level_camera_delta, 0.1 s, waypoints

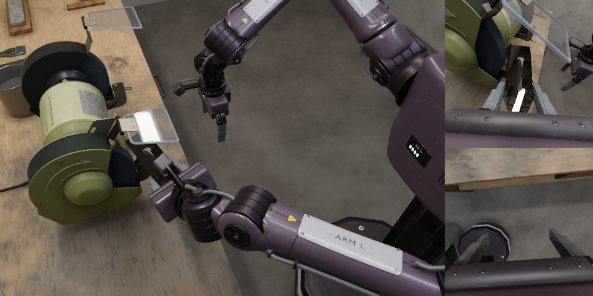R -24 755 724, 0 100 0, -36 0 93, 110. L -111 620 444, -43 53 73, 80 -17 58, 51. Camera 796, 0 77 64, 100 0 0

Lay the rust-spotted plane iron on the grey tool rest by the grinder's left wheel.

R501499499500500500500 L492500505500502501490
